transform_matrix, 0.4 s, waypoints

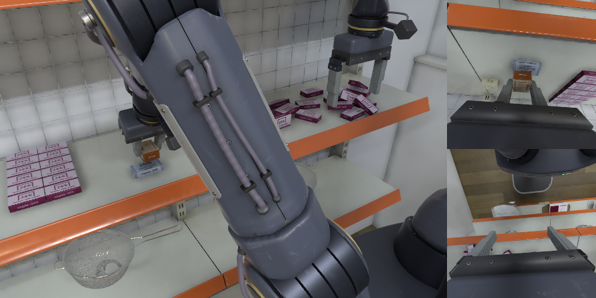R 324 -152 1131, 0 0 -100, 0 100 0, 110. L 519 232 1026, 50 0 -87, 0 100 -1, 35. Camera -144 422 1422, 74 -42 -52, -50 -86 -2
right matrix: -1.000 0.001 -0.003 0.324 0.001 1.000 0.000 -0.152 0.003 0.000 -1.000 1.131; gripper: 0.110
left matrix: -0.865 -0.002 0.501 0.519 -0.005 1.000 -0.005 0.232 -0.501 -0.007 -0.865 1.026; gripper: 0.035

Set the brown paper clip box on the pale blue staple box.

right matrix: -1.000 0.001 -0.001 0.324 0.001 1.000 0.000 -0.152 0.001 0.000 -1.000 1.131
left matrix: -0.866 0.001 0.500 0.515 -0.002 1.000 -0.004 0.245 -0.500 -0.004 -0.866 1.024; gripper: 0.026
